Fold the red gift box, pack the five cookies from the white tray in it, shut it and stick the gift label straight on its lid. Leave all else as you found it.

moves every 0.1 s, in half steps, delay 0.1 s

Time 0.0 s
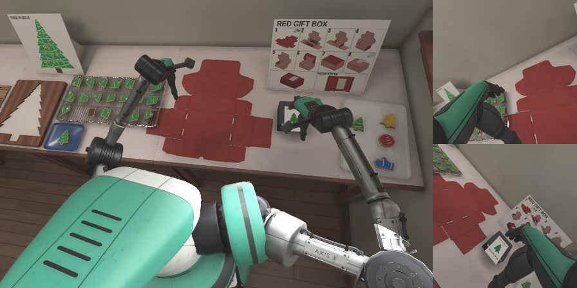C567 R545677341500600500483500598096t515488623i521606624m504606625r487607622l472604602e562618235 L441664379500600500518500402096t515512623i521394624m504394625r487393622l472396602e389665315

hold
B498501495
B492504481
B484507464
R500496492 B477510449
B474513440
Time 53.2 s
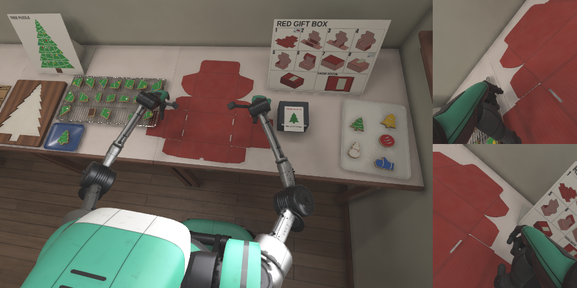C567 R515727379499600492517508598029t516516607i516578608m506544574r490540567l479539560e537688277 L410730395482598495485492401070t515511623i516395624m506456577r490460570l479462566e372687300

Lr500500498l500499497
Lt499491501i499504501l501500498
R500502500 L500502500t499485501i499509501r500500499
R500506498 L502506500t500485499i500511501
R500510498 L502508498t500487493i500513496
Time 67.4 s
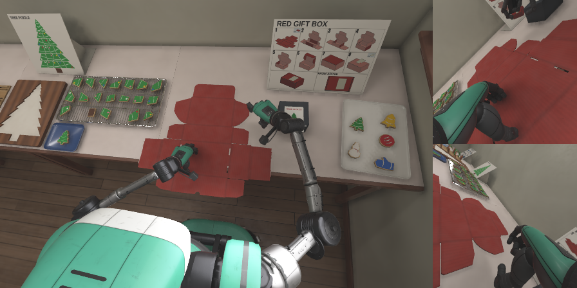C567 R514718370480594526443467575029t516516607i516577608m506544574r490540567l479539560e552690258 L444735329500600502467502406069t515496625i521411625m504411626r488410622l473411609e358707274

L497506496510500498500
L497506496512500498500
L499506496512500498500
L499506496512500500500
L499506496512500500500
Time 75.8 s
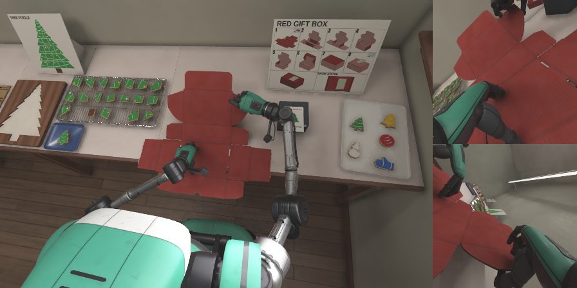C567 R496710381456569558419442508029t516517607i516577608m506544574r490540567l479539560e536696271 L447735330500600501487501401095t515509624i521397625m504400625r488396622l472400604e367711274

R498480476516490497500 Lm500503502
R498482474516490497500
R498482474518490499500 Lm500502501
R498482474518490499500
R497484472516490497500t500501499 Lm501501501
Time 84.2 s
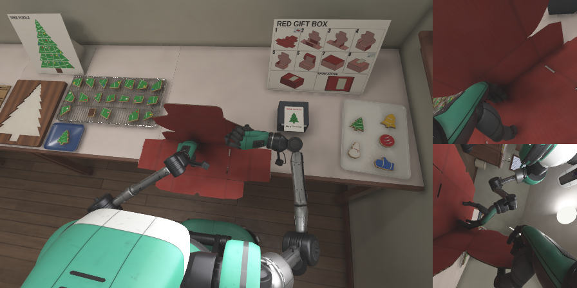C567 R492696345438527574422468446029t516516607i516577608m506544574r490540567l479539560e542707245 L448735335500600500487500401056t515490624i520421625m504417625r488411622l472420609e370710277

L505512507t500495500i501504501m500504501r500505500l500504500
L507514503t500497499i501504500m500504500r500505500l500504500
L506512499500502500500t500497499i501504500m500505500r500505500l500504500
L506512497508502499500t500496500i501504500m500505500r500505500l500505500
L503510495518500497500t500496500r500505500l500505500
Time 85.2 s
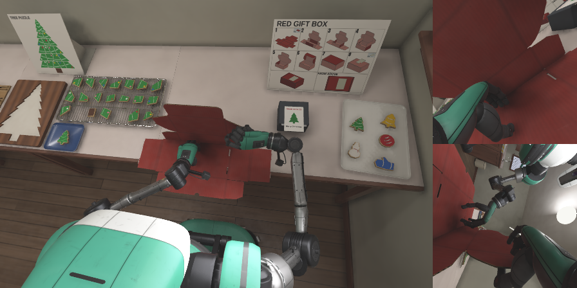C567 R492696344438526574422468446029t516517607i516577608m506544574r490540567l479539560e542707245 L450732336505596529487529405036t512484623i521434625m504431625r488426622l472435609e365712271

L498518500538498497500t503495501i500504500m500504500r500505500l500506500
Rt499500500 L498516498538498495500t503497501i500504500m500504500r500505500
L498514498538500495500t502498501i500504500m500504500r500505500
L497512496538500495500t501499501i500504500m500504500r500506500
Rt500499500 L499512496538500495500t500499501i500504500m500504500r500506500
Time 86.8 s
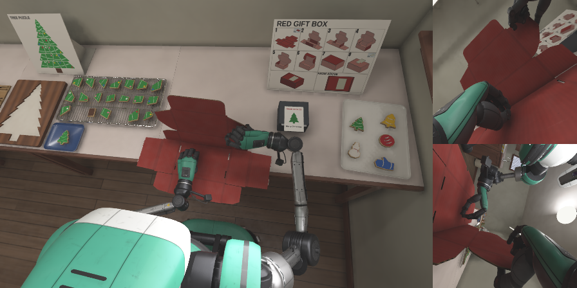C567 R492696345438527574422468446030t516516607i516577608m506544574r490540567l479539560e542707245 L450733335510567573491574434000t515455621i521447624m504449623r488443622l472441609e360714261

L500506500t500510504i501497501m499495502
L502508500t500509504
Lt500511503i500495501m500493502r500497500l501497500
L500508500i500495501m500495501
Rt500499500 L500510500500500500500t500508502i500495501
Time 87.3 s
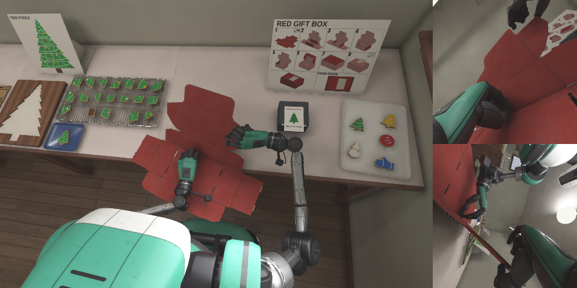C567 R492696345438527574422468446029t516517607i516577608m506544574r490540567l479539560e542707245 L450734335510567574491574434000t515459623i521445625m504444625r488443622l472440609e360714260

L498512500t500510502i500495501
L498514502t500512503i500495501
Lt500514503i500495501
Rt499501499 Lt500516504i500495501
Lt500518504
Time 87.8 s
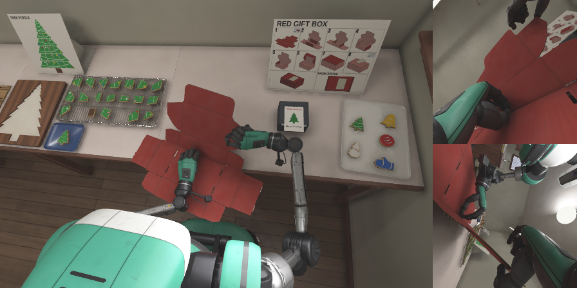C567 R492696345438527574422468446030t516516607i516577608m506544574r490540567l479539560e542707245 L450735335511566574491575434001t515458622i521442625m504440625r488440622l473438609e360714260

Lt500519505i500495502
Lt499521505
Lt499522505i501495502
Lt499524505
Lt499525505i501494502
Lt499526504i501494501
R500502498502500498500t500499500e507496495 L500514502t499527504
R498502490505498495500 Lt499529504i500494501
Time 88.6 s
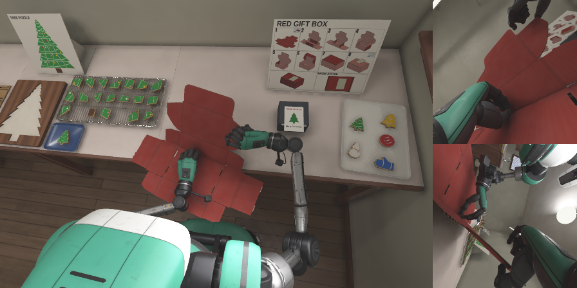C567 R492696345438527574422469446029t516517607i516577608m506544574r490540567l479539560e543707245 L450734335511566574492575434003t516459623i521441625m504440625r488440622l473438609e360714260

R499504480508498490500 L500514502t499529503
R498506474512498488500 L500512502t499530503
R498508474514498487500 Lt499531503i500496501
R498508474514498487500 Lt499531503
R498510474514500487500
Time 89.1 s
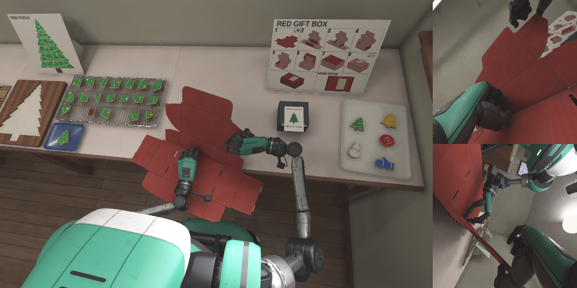C567 R491697339439525575421482442030t516516607i516577608m506544574r490540567l479539560e545707238 L450734335511566574492575435006t515463623i521441625m504440625r488440622l473438609e360714260

R496510474514500487500 L500514500t499517503i500496501m500501500
R496512474514498485500t500501500 L500514500t500501500i500501500m500502499
R495514472514498485500 Lt501493498i500503499m500503499
R495514472514500487500 L500512502t501491497i500505499m500503499
R495514472514500487500t501501499 Lm500502499
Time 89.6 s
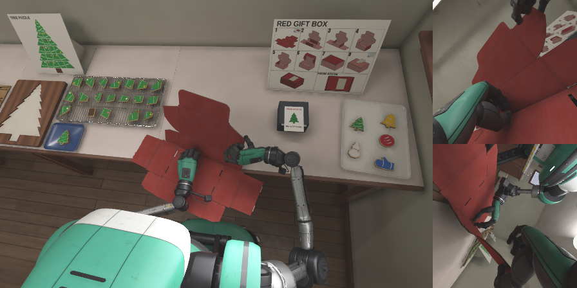C567 R490700332442522578420500440029t516516607i516577608m506544574r490540567l479539560e546707230 L450735335511567574491575434000t516458622i521444624m504443625r488440622l473438609e360714260

R496516474514500485500e508494466 L498502502t500498500
R496516474514500485500 L498504500t500503501i500499500m500499500
R496518474516502485500 L498508500t499506502i500498501m500498501
R496520476516502487500t500499500 L500508500t499506502m500498501
R496522478514502487500t499499500 L500510500
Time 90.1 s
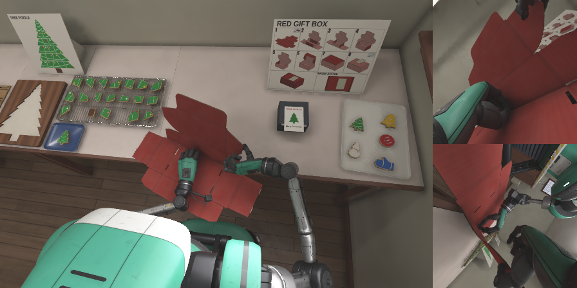C567 R489704326445519581420517442028t517517606i516577608m506544574r490540567l479539560e547706222 L450735335510566574491575434000t516456621i521444624m504443624r488440622l473438609e360714260

R496522478514502487500 Lt499507502m500499500
R497522480514502485500 L500512502t499508503i500498501
R497520482514502487500
R498516486510502490500
R498512490507502493500 Lt499509503i501497501
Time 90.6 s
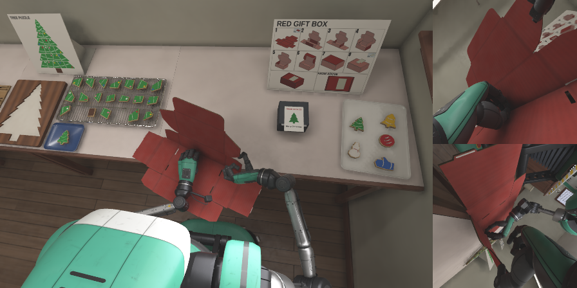C567 R488710319449514585423535447030t516516607i516577608m506544574r490540567l479539560e546706212 L450735335511566574491575434000t516455621i520444625m504442625r488440622l473438609e360714260

R500506498
Lt499514504i500499500m500499501
Lt499516505
L499512504t499519505
R504500501t499497503i499503503 Lt499521505
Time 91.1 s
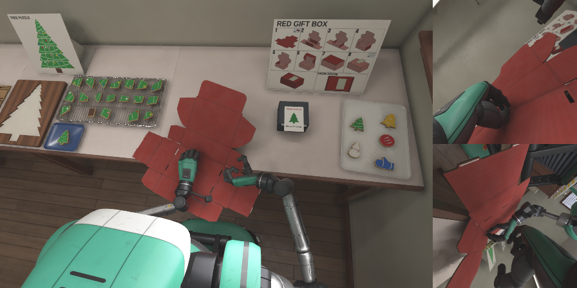C567 R488711318450513585423538449029t516516607i516577608m506544574r490540567l479539560e545706211 L450735335511566574491575434000t515455621i521441625m504441626r488440622l473438609e360714260

R516498501t499492510i499509511 Lt499523505
R533494500t499489515i499513516 L499512504t499525505
R555490499t499486513i500516512 Lt499527505
R568490496498500500500t499484507i500514505 Lt499528505
R559492492494502501500t501484501i500510500 L500514502t499529505
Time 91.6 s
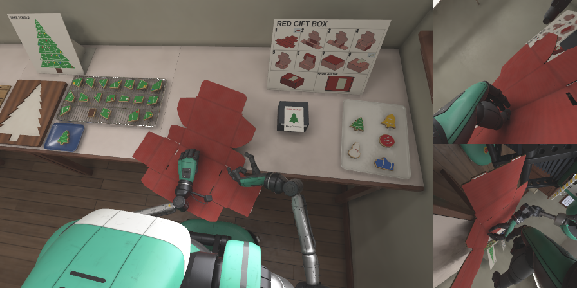C567 R499709317449514585423538448057t514499624i515598625m506544574r490540567l479539560e547704209 L450735335511566574492575434002t516458622i521441625m504441626r488440622l473438609e360714260

R542494487486502502500t502489500i500507499 L500514500t499530505
R529498481476504504500t501494499i501504499e520478486 Lt499531504
R523500478470506503500 L498514500t499532504
R520500474468506504500 Lt499533504
R518500473468506506500 L500514498t498533503
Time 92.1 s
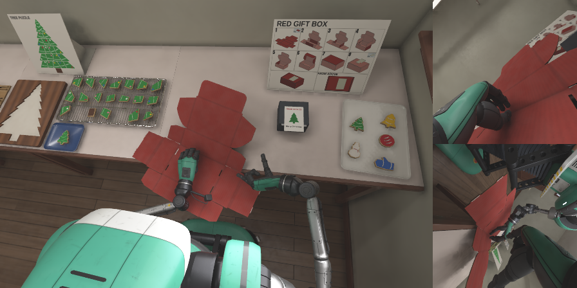C567 R507709312452530583420524445070t515487623i515602625m506544574r490540567l479539560e551699205 L450734336511566574492575435005t516461623i521441625m504441626r488440622l473438609e360714260

R515504471468506505500 Lt498533503
R515506469468506506500 L500514498t498533503
R517506467468506504500 L499514496t498533503
R516508463466506504500 Lt498533502
R518508462467506506500 L499516496
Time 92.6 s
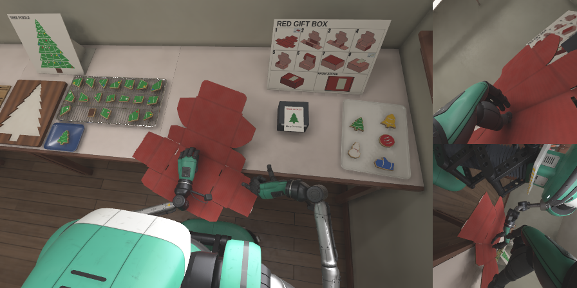C567 R512711302455551573416504446070t515488623i516602625m506544574r490540567l479539560e553694201 L450733336511566575492575435008t516464624i521441625m504441626r488440622l473438609e360714260

R518508462468506506500e507478483 L499514496
R518510464468506504500
R516512465468506504500 L499514494
R514514463467506506500 Lt498529502
R514514465467506506500 L499514496t498528502
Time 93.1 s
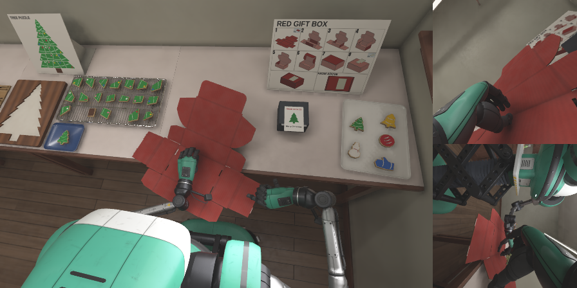C567 R516715291456568558413484453070t516488623i516602625m506544574r490540567l479539560e554690196 L450733336511566575492575435011t515467624i521441625m504441626r488440622l473438609e360714260

R515514467468506504500
R513512469468506504500 L499514496t497527502
R513512469467506506500e509480494 Lt497526502
R513512469467506506500 L499512496
R511516472468506504500 Lt497525502
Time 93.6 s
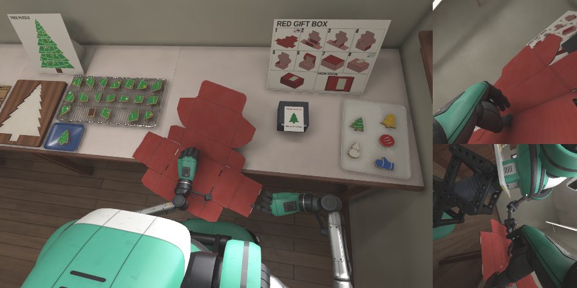C567 R520718282455581538412468465070t516488623i516602625m506544574r490540567l479539560e556685194 L450733336511566574492575435012t515468624i521441625m504441626r488440622l473438609e360714260

R508516474468506504500 Lt497523502
R506516475468506506500
R506514477468506506500 Lt497522502
R507516481466506504500 Lt497521502
R507516483466504504500e518480511
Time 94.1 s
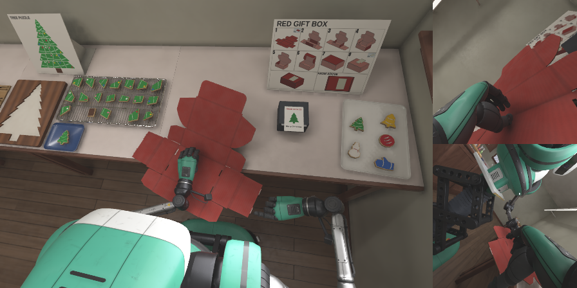C567 R522723274453587516412456482070t515488623i516602625m506544574r490540567l479539560e558683194 L450733336511566574492575435012t515468624i521441625m504441626r488440622l473438609e360714260

R505516485468506505500 Lt497520503
R504516489470506503500 Lt497519503
R498514490478504492500
R492514491489502482500
R484512491497502472500 Lt498519501
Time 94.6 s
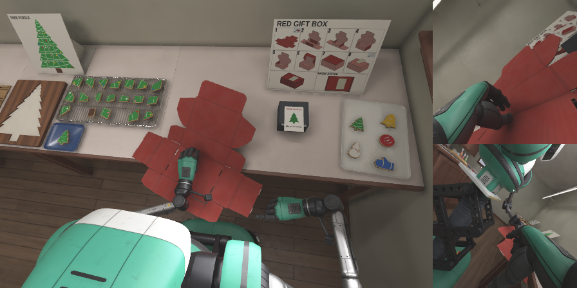C567 R522727270457590498410457495070t515488623i516602625m506544574r490540567l479539560e560679196 L450733336511566574492575434010t515466626i521441625m504441626r488440622l473438609e360714260

R476512492500502467500
R470514489500500467500e500482486
R466516490502500467500 Lt498519501
R462518490503500469500 Lt497518502
R461522495501500471500
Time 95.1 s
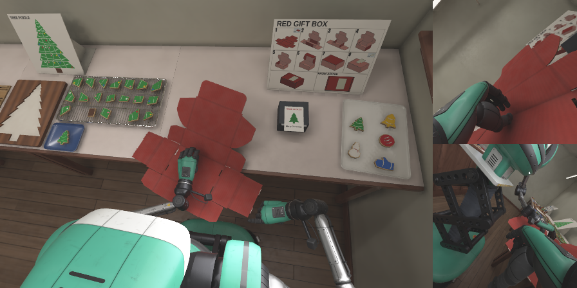C567 R515732267485599499401485496070t515488623i516603625m506544574r490540567l479539560e560675193 L450733336511566574492575434010t515467624i521441625m504441626r488440622l473438609e360714260

R457528510502500477500 L497512496t497517502
R453534520503500483500e535476559
R459530523502500489500 L500512498t497517502
R471522519501500494500 Lt497517502
R486510511
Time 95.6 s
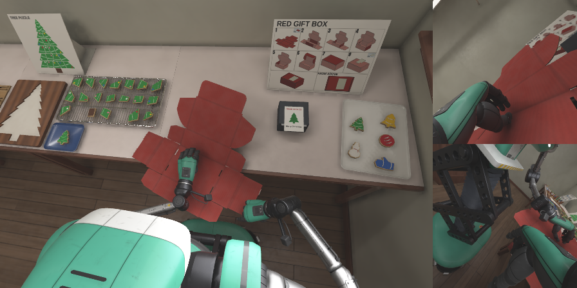C567 R505740271500600499400500495071t515488623i516603625m506544574r490540567l479539560e568669206 L450733335510566574491575434009t515465624i521441625m504441626r488440622l473438609e360714260

R497504505 L498512498
Lt498517503
Lt498517503
Lt498517503
hold
R500498500
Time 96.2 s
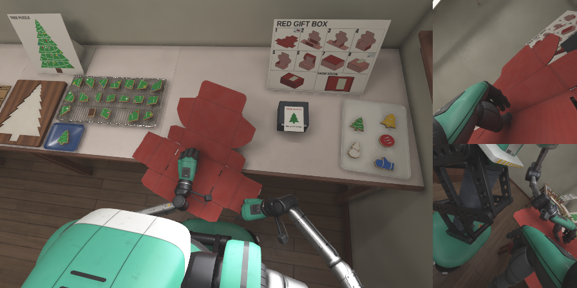C567 R505740272500600500400500496071t515488623i516603625m506544574r490540567l479539560e569668207 L450733335511566574492575434009t515465624i521441625m504441626r488440622l473438609e360714260

R500498498 L498512500
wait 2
Lt498517503
hold
L498510500
L498504498
L497496496
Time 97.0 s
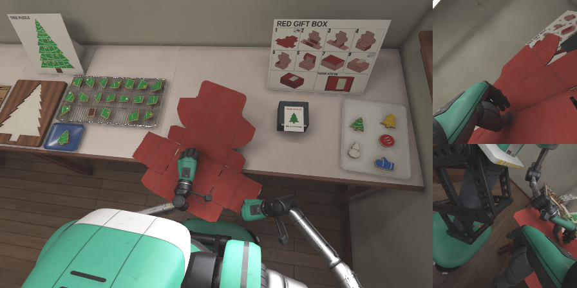C567 R505740271500600500400500496071t515488623i516603625m506544574r490540567l479539560e568669207 L450733335511566574491575434009t515465624i521441625m504441626r488440622l473438609e360714260

L497492496496504503500
L495492497494508503500
L492494501490516504500t499511502
L489500508487522504500t499507501
L482502513485526505500t499504501
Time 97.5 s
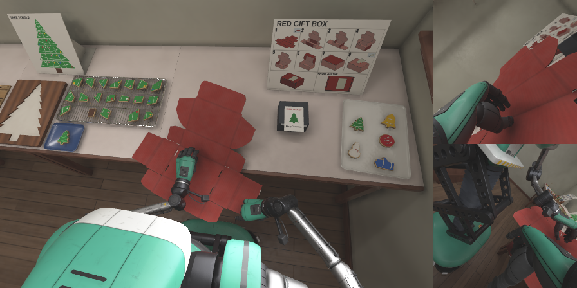C567 R505740271500600500400500495071t515488623i516604624m506544574r490540567l479539560e568669207 L449731335515570570484571432018t515474626i521441625m504441626r488440622l473438609e354710262

L477504520483526507500t498502500
L472506525485526507500t498501500e448446527
L472506527487524504500t497501500
L476506525489518504500t497500499
L483506517490512504500t497500499
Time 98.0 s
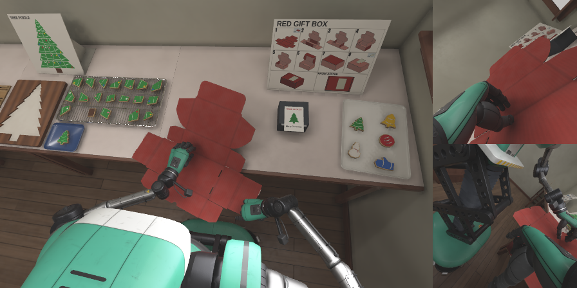C567 R505740271500600500400500496071t515488623i516604624m506544574r490540567l479539560e568669207 L444732340525579555465561428014t515470626i521441625m504441626r488440622l473438609e342698267

L490504510
Lt498501500
Lt499501500
Lt499500500
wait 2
Lt500499500
hold
Lt501499500
Lt501499500
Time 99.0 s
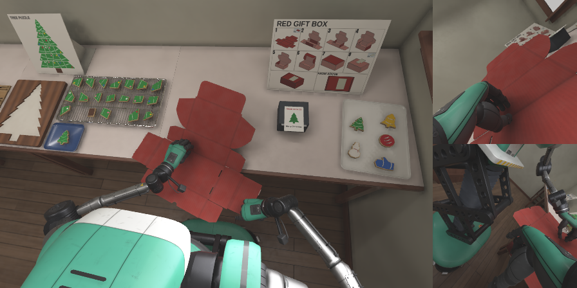C567 R505740271500600500400500495071t515488623i516604624m506544574r490540567l479539560e568669207 L442733342526581552462558428010t514466624i521441625m504441626r488440622l473438609e341696268

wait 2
R501498504 L501496504
R501496506 L503496506
R503496508 L503498508
R503498508 L503498508
R503498508 L503498508
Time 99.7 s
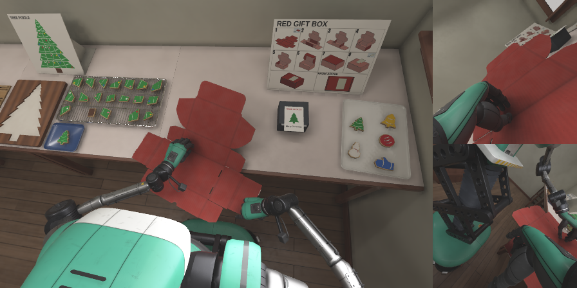C567 R506739273500600500400500495071t515488623i516604624m506544574r490540567l479539560e569668208 L443732343526581552462558428010t515466624i521441625m504441626r488440622l473438609e341697269

R503500508 L503500508
R503500506 L503500506
R505500505
R507500507 L501500504
R508500511 L501500504500498500500
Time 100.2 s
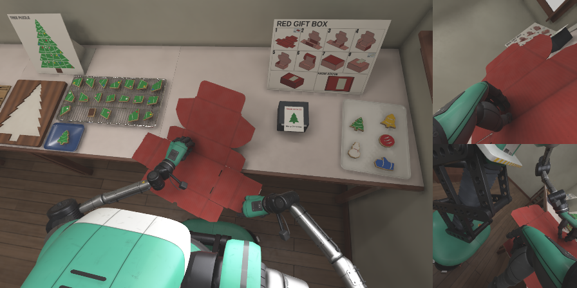C567 R507739275500600500400500495071t515488623i516604624m506544574r490540567l479539560e570667210 L443732345526581552462558428010t515466624i521441625m504441626r488440622l473438609e342697270

R511500514 L503500506500496500500
R513498516 L503500508500494500500
R517498517 L502498510500494500500
R517500517 L502498510500494500500
R515500518 L501500508500494500500
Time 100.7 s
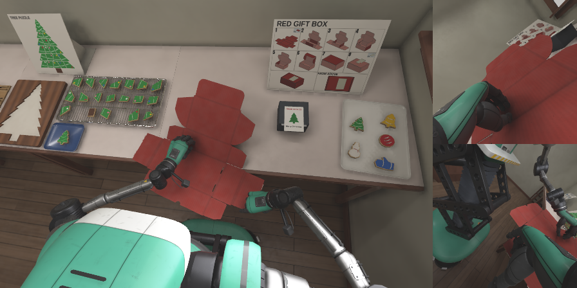C567 R510739279500600500400500496071t515488623i516604624m506544574r490540567l479539560e571665214 L444732347524582553466558426010t515466624i521441625m504441626r488440622l473438609e345699271

R513500516 L501500508500494500500
R513500518 L501500508500494500500
R514500520e506486521 L501500508
R514498520e502498514 L501500508502496500500
R511498518e499512506 L501500508500494500500
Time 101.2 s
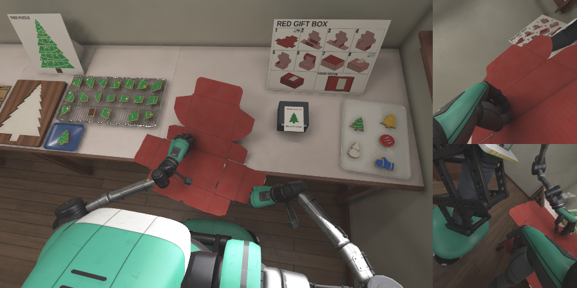C567 R514739284500600500400500495071t515488623i516604624m506544574r490540567l479539560e572662218 L444732349521581554469558425009t515465624i521441625m504441626r488440622l473438609e347701271

R511498518 L503498508500494500500
R513502518 L503500508500494500500
R514502520 L501500508500494500500
R512500520 L501500508500494500500
R512500520 L501500508500494500500
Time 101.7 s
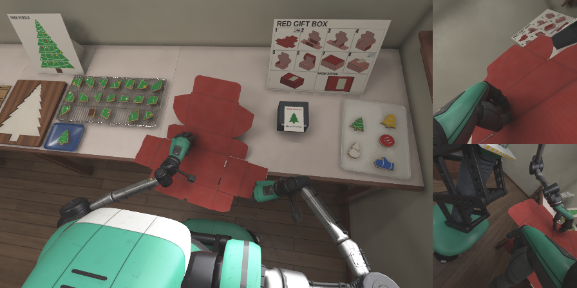C567 R517739289500600500400500496071t515488623i516604624m506544574r490540567l479539560e571668220 L445732351518582555473558423009t515466624i521441625m504441626r488440622l473438609e350703272

R511500518 L499500506500494500500
R511500518 L501500506500496500500
R511500518 L501500508500496500500
R512500520 L502500510500494500500
R512500520 L500500510500494500500
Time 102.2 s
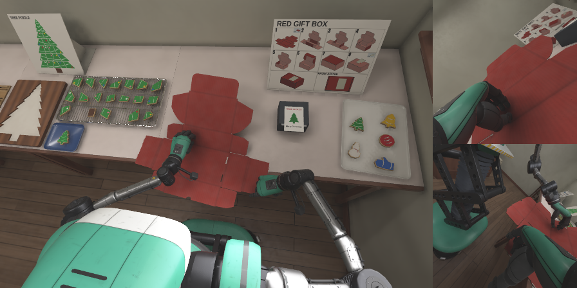C567 R520740293500600500400500495071t515488623i516604624m506544574r490540567l479539560e570673221 L445732353516582556476558422009t515466624i521441625m504441626r488440622l473438609e352704273

R512500520 L499500508500494500500
R511502518 L499500508500494500500
R511500518 L499500508502494500500e507498505
R509498519 L499500506502496500500
R510498521 L501500506500496500500
